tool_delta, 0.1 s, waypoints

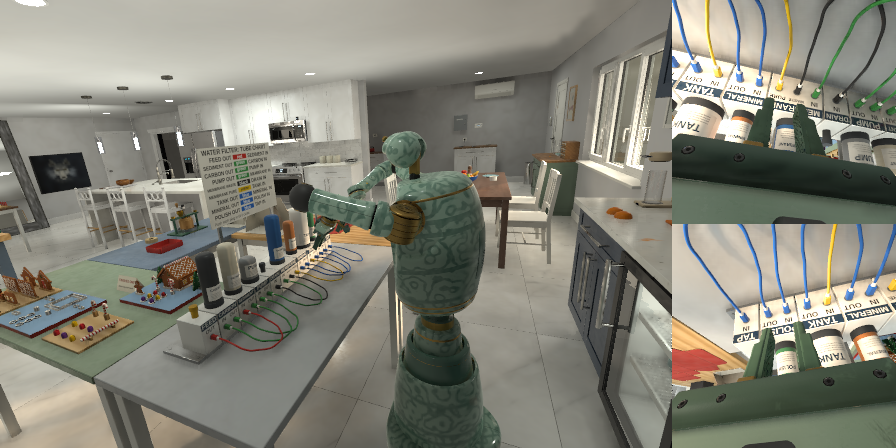R -20 452 1507, -45 87 21, -42 0 -91, 24. L -119 452 1285, -45 87 21, -42 0 -91, 24. Base. Camera 654, -2 27 96, 100 8 0

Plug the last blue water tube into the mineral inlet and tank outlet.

done
